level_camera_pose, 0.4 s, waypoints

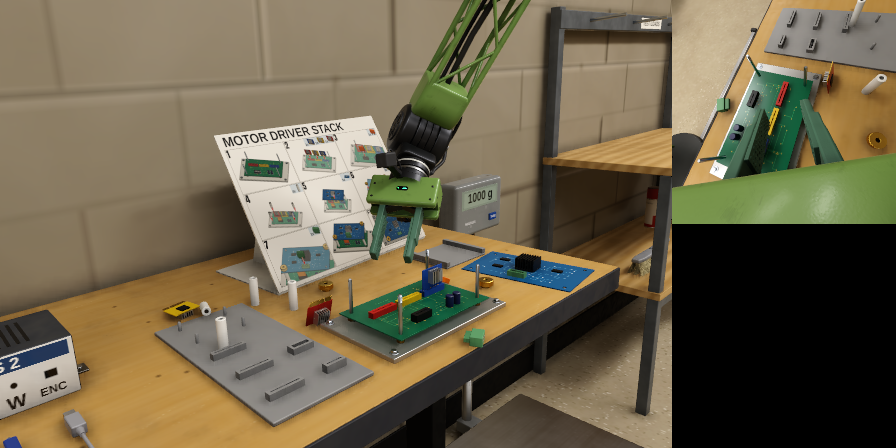R 69 270 795, -28 67 -68, -93 -4 36, 41. Base. Camera 1157, -1 26 97, 100 5 0
R517568449472567432407496536041 B500500500

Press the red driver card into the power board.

R502570447510572432402496482053
